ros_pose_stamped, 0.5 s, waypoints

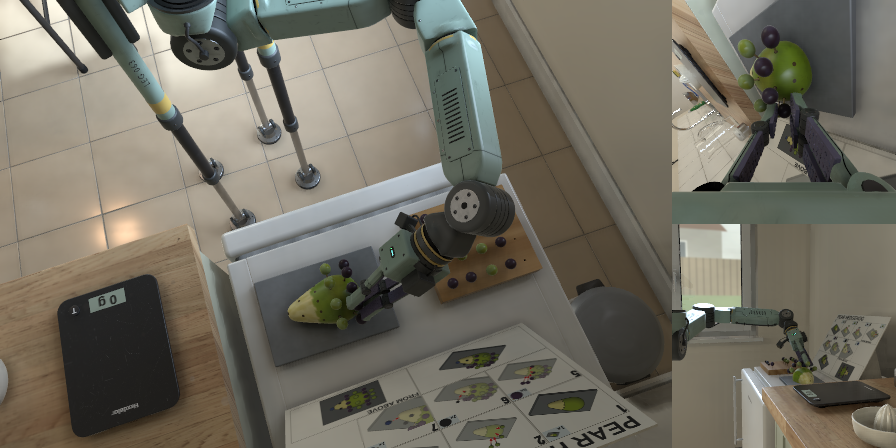R 749 -58 929, -8 -73 -68, 56 53 -63, 15. Base. Camera 861 -131 1699, -30 14 -94, 59 81 -6
pose: {position: {x: 0.7494, y: -0.0580, z: 0.9294}, orientation: {x: 0.284, y: 0.872, z: -0.391, w: 0.082}}
gripper: {position: 0.0154}
base: {forward: 0.0000, left: 0.0000, turn_left: 0.000}

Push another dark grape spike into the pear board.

pose: {position: {x: 0.7494, y: -0.0583, z: 0.9295}, orientation: {x: 0.285, y: 0.872, z: -0.390, w: 0.081}}
gripper: {position: 0.0304}
